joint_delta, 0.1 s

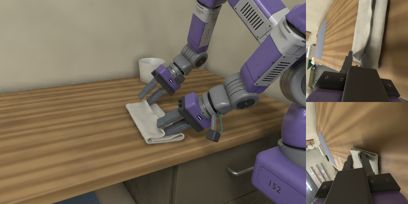R joints 41 23 -49 118 95 57 -58, 238 -593 39, 72 -20 -67, -66 11 -74, 29. L joints -68 66 6 101 -124 36 69, 276 -389 40, 56 -58 -59, -66 12 -74, 28. Torso joints 206. Camera 614 151 387, -44 -81 -40, -88 47 3

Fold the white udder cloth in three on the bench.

R498499500499499498503500 L501499499498502498497500
